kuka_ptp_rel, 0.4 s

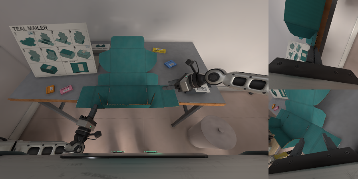R joints 66 67 -97 108 99 -25 -17, 432 -186 84, 32 62 -71, 71 -66 -26, 63. L joints 19 53 -99 96 -88 -76 49, 341 218 2, 97 -23 0, 0 0 -100, 2. Torso joints 460. Base. Head 0 56. Camera 111 0 520, 56 0 -83, 0 -100 0

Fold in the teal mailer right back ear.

R: PTP_REL {A1 0.18, A2 -6.59, A3 3.42, A4 -11.00, A5 12.98, A6 -9.27, A7 2.69}
R: GRIP(69.3)
L: GRIP(0.0)
